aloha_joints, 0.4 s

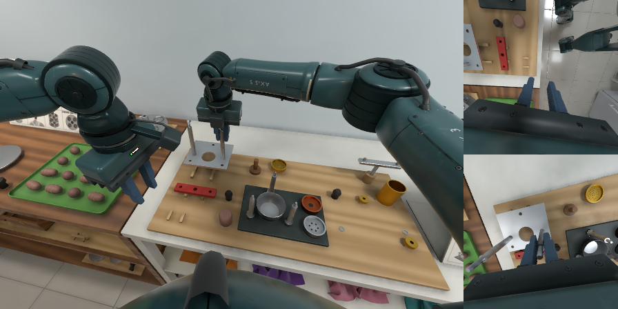R joints 95 8 -97 66 -93 83 -106, 574 -20 185, 17 -5 -98, -27 -96 0, 14. L joints 100 44 -86 125 102 -94 -35, 347 139 242, 1 0 -100, -90 44 -1, 28. Torso joints 405. Base. Camera 112 -7 538, 73 -7 -68, -9 -100 0
[1.748, 0.776, -1.508, 2.185, 1.775, -1.644, -0.608, 0.25, 1.662, 0.140, -1.690, 1.148, -1.618, 1.456, -1.848, 0.13, 0.405, 0.000, 0.000, 0.000]

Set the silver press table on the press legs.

[1.749, 0.776, -1.508, 2.187, 1.775, -1.644, -0.606, 0.25, 1.742, 0.435, -1.664, 1.564, -1.594, 1.512, -1.733, 0.07, 0.405, 0.000, 0.000, 0.000]
